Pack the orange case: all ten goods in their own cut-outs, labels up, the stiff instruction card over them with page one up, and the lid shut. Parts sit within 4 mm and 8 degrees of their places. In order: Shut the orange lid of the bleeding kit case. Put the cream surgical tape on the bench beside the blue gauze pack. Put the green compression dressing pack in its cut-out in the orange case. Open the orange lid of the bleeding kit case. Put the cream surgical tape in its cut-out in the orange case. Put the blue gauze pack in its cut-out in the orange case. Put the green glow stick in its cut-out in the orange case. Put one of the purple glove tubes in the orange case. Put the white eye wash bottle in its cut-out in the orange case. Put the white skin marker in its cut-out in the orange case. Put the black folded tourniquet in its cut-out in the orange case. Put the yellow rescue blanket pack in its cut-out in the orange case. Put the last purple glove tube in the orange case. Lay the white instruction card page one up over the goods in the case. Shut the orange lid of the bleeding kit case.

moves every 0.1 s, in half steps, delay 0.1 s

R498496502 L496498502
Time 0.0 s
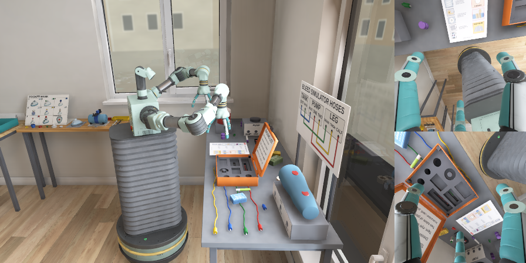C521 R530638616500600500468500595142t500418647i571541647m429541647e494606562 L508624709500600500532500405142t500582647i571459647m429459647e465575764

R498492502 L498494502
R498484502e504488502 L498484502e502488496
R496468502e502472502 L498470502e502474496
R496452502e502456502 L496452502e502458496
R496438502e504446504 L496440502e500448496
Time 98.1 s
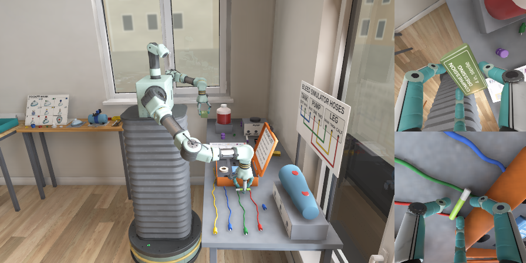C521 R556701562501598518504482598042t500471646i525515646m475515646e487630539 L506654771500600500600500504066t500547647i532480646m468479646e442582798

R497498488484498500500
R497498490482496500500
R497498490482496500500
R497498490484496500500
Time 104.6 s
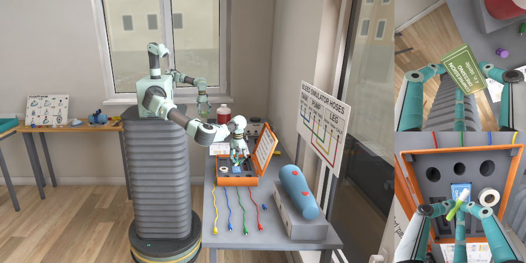C521 R552680602500600500415500552007t500481647i506505647m494504646e507615550 L506655771500600500600500504066t500547647i532480646m468479646e442582798

R493510582502452500500
R493508578502454498500
R494508574500454498500
R494506568500456498500
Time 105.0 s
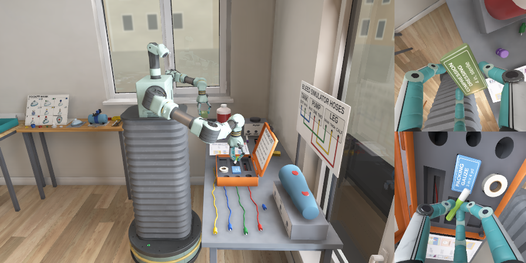C521 R551682616500600500404500527007t500481647i506505647m494504646e512616559 L506655771500600500600500504066t500547647i532480646m468479646e442582798

R494510558500462500500
R495518542500472500500
R497522524500482500500
hold
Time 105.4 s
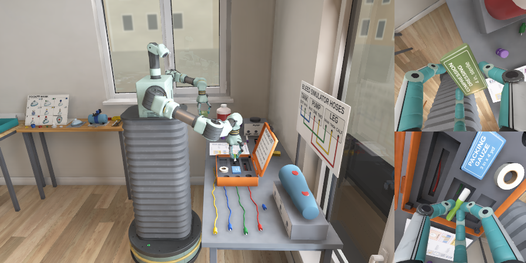C521 R551684625500600500400500507007t500481647i506505647m494504646e515617566 L506655771500600500600500504066t500547647i532480646m468479646e442582798

hold
hold
hold
hold
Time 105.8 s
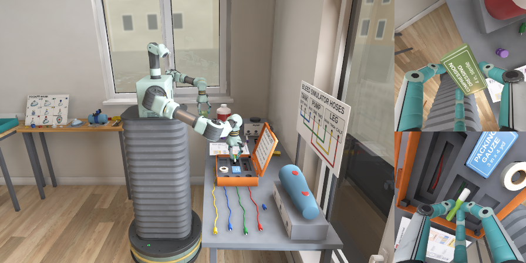C521 R551686626500600500400500504007t500481647i506505647m494504646e515617566 L506654771500600500600500504066t500547647i532480646m468479646e442582798

R498502500
R498506500
R498510500
R498512500
R498512498
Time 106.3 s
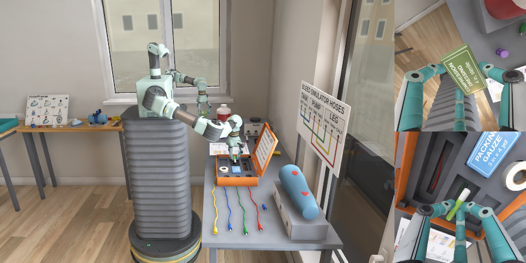C521 R551688626500600500400500504007t500481647i506505647m494504646e514618567 L506655771500600500600500504066t500547647i532480646m468479646e442582798

R498512498
R498512498
R498514498
R498514498
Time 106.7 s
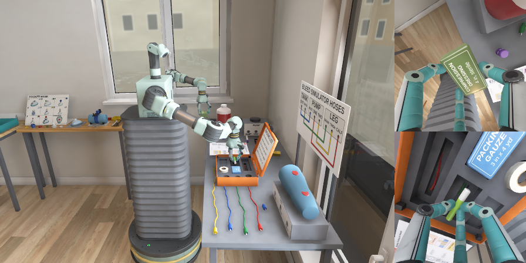C521 R551691626500600500400500504007t500481647i506505647m494504646e514620567 L506654771500600500600500504066t500547647i532480646m468479646e442582798

R498512498
R498512500
R498512500
R498512500
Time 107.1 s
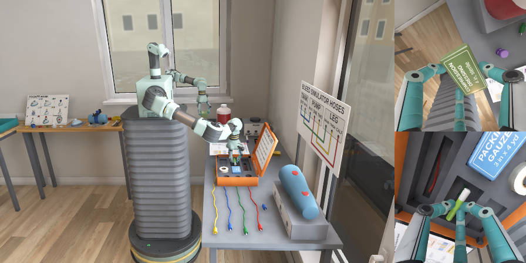C521 R551693626500600500400500504007t500481647i506505647m494504646e513621568 L506654771500600500600500504066t500547647i532480646m468479646e442582798

R498512498
R498512498
R498510498
R498506498
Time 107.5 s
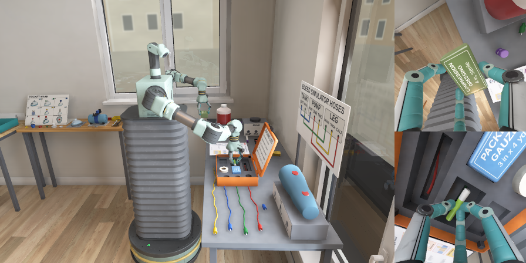C521 R551695626500600500400500504007t500481647i506505647m494504646e513622568 L506654771500600500600500504066t500547647i532480646m468479646e442582798

hold
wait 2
Ri492494495m507495496
Rt500506498i497497497m502498498
Rt500503499i505502499m495502500
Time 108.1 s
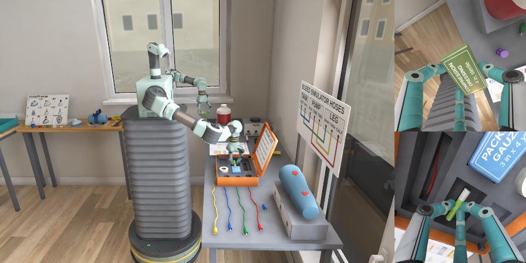C521 R551696626500600500400500504007t500481647i506505647m493505646e513623568 L506654771500600500600500504066t500547647i532480646m468479646e442582798

Rt500501500i509504500m491504501
Ri510504501m491504501
Ri509503501m491503501
Ri504502500m496502500
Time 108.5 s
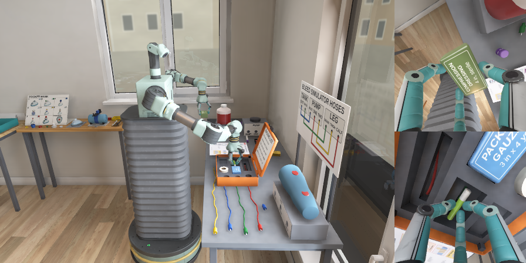C521 R551696626500600500400500504018t500482647i514508647m486508647e513623568 L506654771500600500600500504066t500547647i532480646m468479646e442582798

R498496500i501500500m499501500
R496492500i499500500
R496484500
R496470498
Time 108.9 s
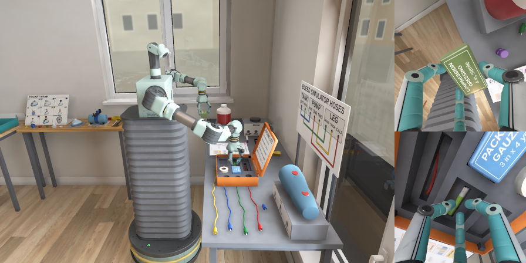C521 R551695626500600500400500504021t500482647i516509647m484510647e513622568 L506655771500600500600500504066t500547647i532480646m468479646e442582798

R498450498
R498430504e512470497
R499418524e521464512
R498422538
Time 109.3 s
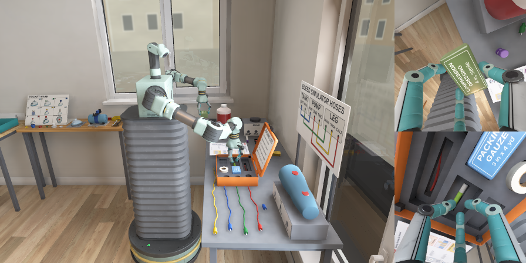C521 R551687627500600500400500504021t500482647i516509647m484510647e515618567 L506654771500600500600500504066t500547647i532480646m468479646e442582798

R498444534
hold
hold
hold
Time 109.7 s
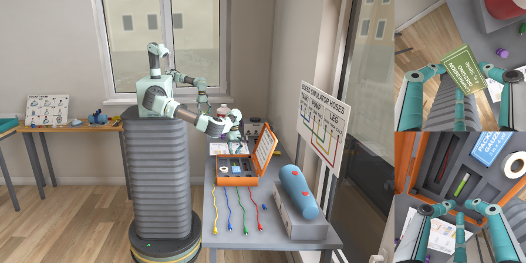C521 R551679632500600500400500504021t500482647i516509647m484510647e517614570 L506655771500600500600500504066t500547647i532480646m468479646e442582798

R494486479 L503492472
R489478458 L512492447
R482476428 L522502412500502500500
R477480403 L529512388
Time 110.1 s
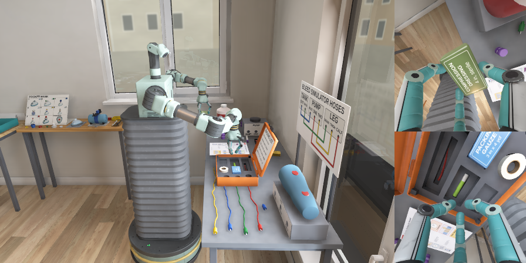C521 R550676627500600500400500504021t500482647i516509647m484510647e516612565 L508654765500600500600500504066t500547647i532480646m468479646e447583798

R471484382 L535522371500502500500
R468484376 L535524363500502500500
R466484375 L536524359
R465482377 L536522357498504500500e647536444
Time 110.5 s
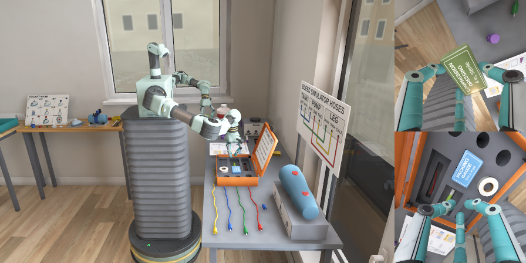C521 R545674607500600500400500504021t500482647i516509647m484510647e507609547 L514658743499600500600501503066t500547647i532480646m468479646e467589794

R466486375 L536522357
R466488375 L538518359
R465488377 L538516361500502498500
R467486384 L538514361
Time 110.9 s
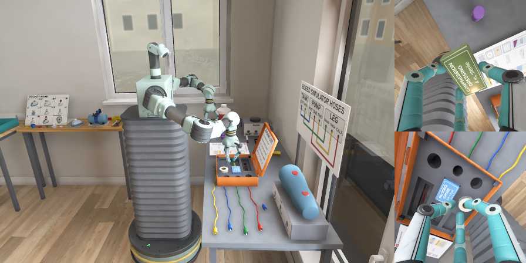C521 R541673589500600500400500504021t500482647i516509647m484510647e495605532 L520662723499600500600501501066t500547647i532480646m468479646e491595783

R471488402 L536512359500504498500
R476494425 L536512359
R485498456 L536512359
R492498479 L538514359498502500500
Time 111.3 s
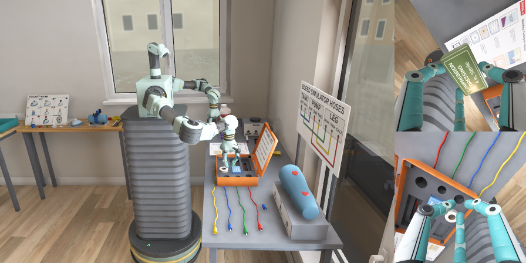C521 R537671573500600500400500504021t500482647i516509647m484510647e485602524 L527665699500600500600500499066t500547647i532480646m468479646e510601764

L540514360498502500500
L540514360
L540516358500504498500
L538520357
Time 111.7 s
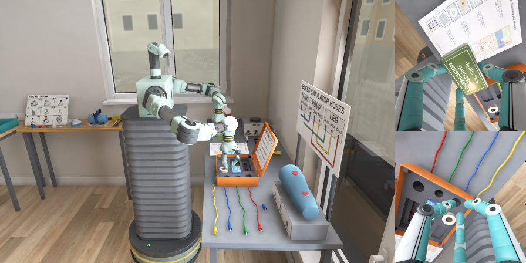C521 R536671571500600500400500504021t500482647i516509647m484510647e485602524 L535668673499600500600501498066t500547647i532480646m468479646e523605742

L536522359
L534522361498502500500
L535526365
L537530367
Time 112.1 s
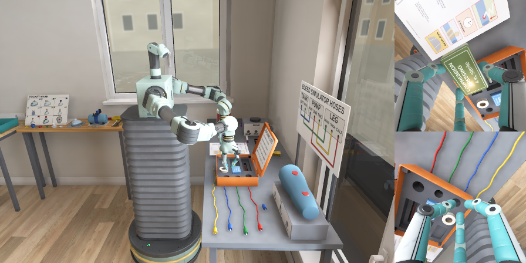C521 R536671571500600500400500504021t500482647i516509647m484510647e485602524 L541672652499600500600501497066t500547647i532480646m468479646e529608718

L536536373498502498500
L533540383
L524546414
L516544447
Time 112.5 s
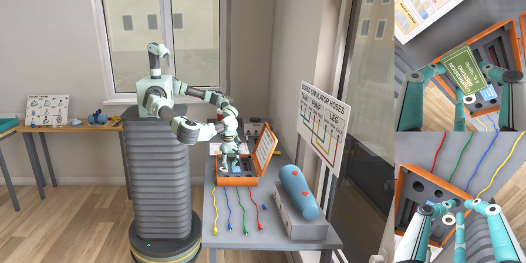C521 R536671571500600500400500504021t500482647i516509647m484510647e485602524 L547678631499600500600501496066t500547647i532480646m468479646e528611696

L506532481
L502516496
hold
hold
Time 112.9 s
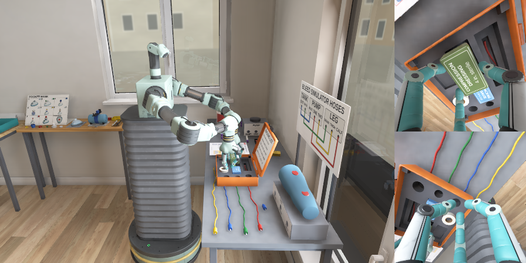C521 R536671571500600500400500504021t500482647i516509647m484510647e485602524 L549684626500600500600500496066t500547647i532480646m468479646e527613693

hold
hold
hold
hold
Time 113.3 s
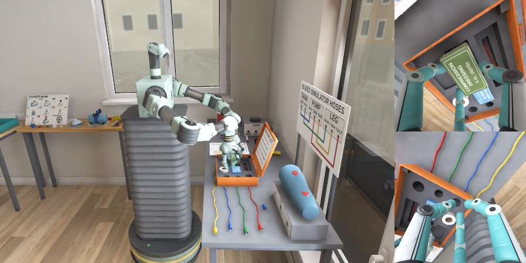C521 R536671571500600500400500504021t500482647i516509647m484510647e485602524 L549684626500600500600500496066t500547647i532480646m468479646e526613693

R497496506 L495496506
hold
L497496506
hold
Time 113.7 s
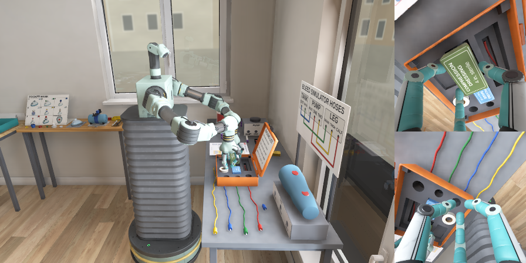C521 R536671572500600500400500504021t500482647i516509647m484510647e485602524 L548684626500600500600500496066t500547647i532480646m468479646e527613693

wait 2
L498498502
L500502502
L502506502
L504508502500498500500
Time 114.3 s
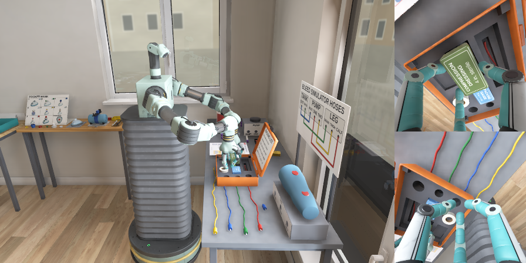C521 R536671572500600500400500504021t500482647i516509647m484510647e485602524 L549684626500600500600500496066t500547647i532480646m468479646e526614693

L502508502
L500510502
L498510502
L498512502
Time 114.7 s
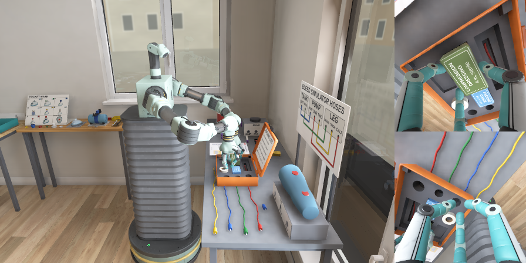C521 R536671572500600500400500504021t500482647i516509647m484510647e485602524 L549687626500600500600500497066t500547647i532480646m468479646e526615692

L498510502
L498512502
L498512502
L498510502
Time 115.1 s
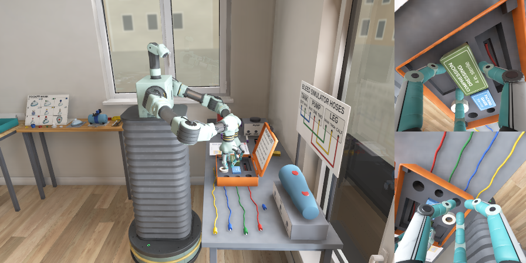C521 R536671572500600500400500504021t500482647i516509647m484510647e485602524 L550689626500600500600500497066t500547647i532480646m468479646e525616692

L498506504
hold
hold
hold
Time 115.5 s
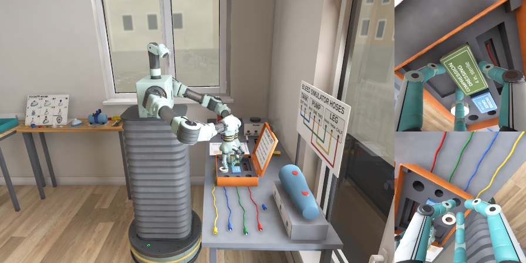C521 R536671572500600500400500504021t500482647i516509647m484510647e485602524 L549690626500600500600500497067t500547647i533480646m468479646e525617692

Lt500492499i500504500m502505500
Lt500497500i500501500m500502500
Lt500501500i501500500m499500500
Lt500502500i502499500m498499500
Lt500503500i504499500m497499500
Lt500504500i505498500m496498500
Lt500506500i510495500m491496500
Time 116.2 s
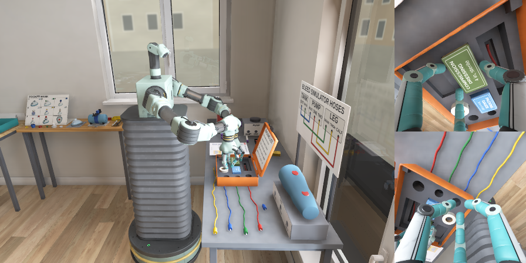C521 R536671572500600500400500504021t500482647i516509647m484510647e485602524 L550690626500600500600500497073t500551647i535479646m465478646e525617692

Lt500502499m491497500
Lt500498499
Lt500497500i503499500
hold
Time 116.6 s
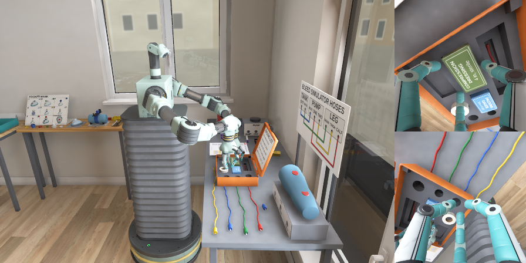C521 R536671572500600500400500504021t500482647i516509647m484510647e485602524 L550690626500600500600500497086t500551647i544474646m456475646e525617692

L498496502
L498492504
L498484504
L498472504
L498452504
L497436510
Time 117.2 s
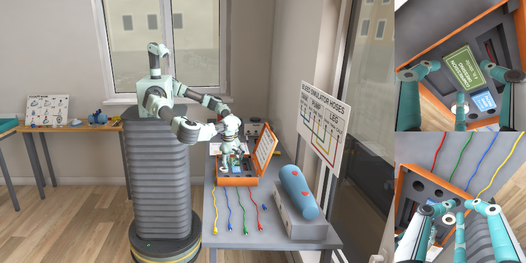C521 R536671572500600500400500504021t500482647i516509647m484510647e485602524 L549688627500600500600500497086t500551647i544474646m456475646e526615693

L500438540
L499456578
L499478617502498500500
L495492638
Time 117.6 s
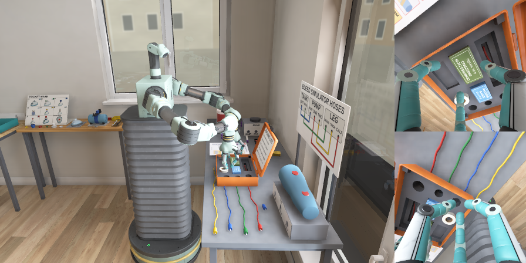C521 R536671572500600500400500504021t500482647i516509647m484510647e485602524 L550679636500600500600500497086t500551647i544474646m456475646e529610704

L493496650500496500500e490504640
L491496652
R498498502 L491494650500496502500
L492492648
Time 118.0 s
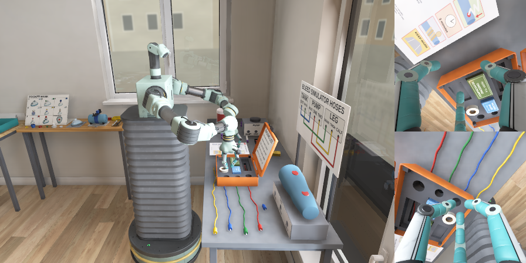C521 R536671572500600500400500504021t500482647i516509647m484510647e485602524 L549678658501600500600499499086t500551647i544474646m456475646e526610728

L494490646502496502500
L496488646500496500500
L494488648500496500500
L494490648
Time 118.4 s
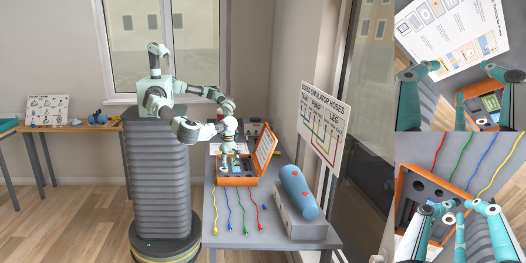C521 R536671572500600500400500504021t500482647i516509647m484510647e485602524 L548677685500600500600500501086t500551647i544474646m456475646e519607749

L494494648500496500500
L494496648
L494498648502496500500
L492496646
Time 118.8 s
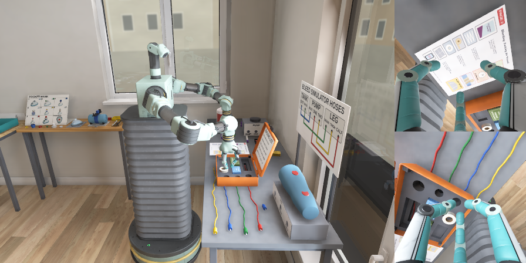C521 R536671572500600500400500504021t500482647i516509647m484510647e485602524 L547676707500600500600500503086t500551647i544474646m456475646e507603767

L492496646500496500500
L494494644
L494492644500496500500
L493492638
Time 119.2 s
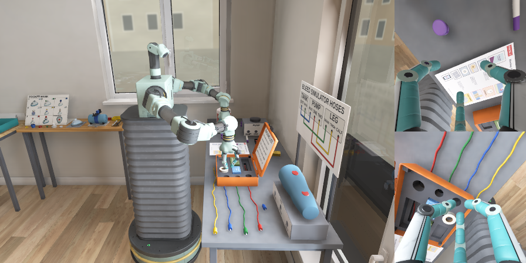C521 R536671572500600500400500504021t500482647i516509647m484510647e485602524 L546676731500600500600500505086t500551647i544474646m456475646e494599780

L493494618
L494496590500498500500
L496496554
hold
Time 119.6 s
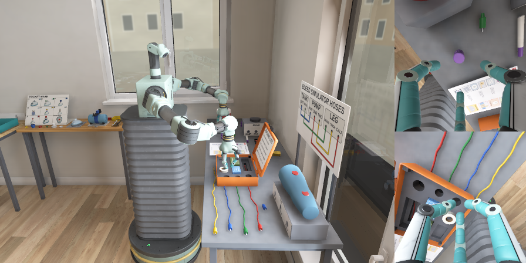C521 R536671572500600500400500504021t500482647i516509647m484510647e485602524 L545676750500600499600500506086t500551647i544474646m456475646e486597785

hold
hold
hold
hold
hold
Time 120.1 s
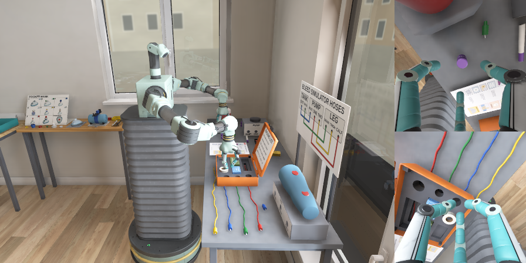C521 R536671572500600500400500504021t500482647i516509647m484510647e485602524 L545675752500600500600500506086t500551647i544474646m456475646e486597786

L498498498
hold
hold
L498498498
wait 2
L500514496t500492500i493504500m508504501
L501532494t500488500i490506500m511506501
L501552492t500488500i490506500
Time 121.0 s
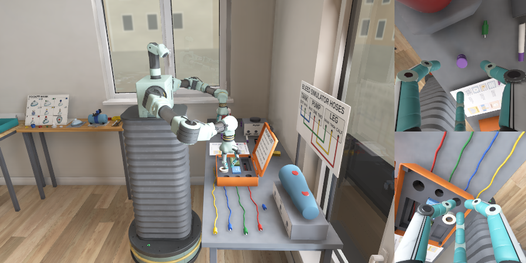C521 R536671572500600500400500504021t500482647i516509647m484510647e485602524 L545677751500600500600500506079t500547647i541476647m459476647e487598785

L501562492t500489500i490506500m509505500
L501566492t500496499i495503499m505503499
L500566496t500497500i498501500m503502500
L498556498t500498499i498501499m503502499
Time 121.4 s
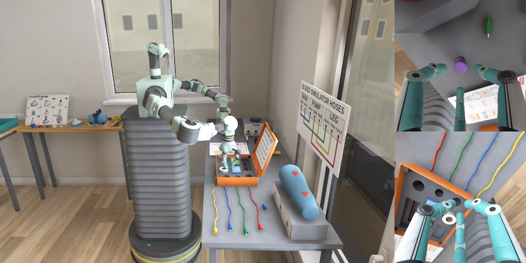C521 R536671572500600500400500504021t500482647i516509647m484510647e485602524 L546687750500600500600500506056t500536646i531482646m469482647e489603783

L498542500t500494499i494504499m507504498
L498524500t500499500i499501500m502501500
Lt500497499i496503499m505503499
Lt500502501i502499501m497498501
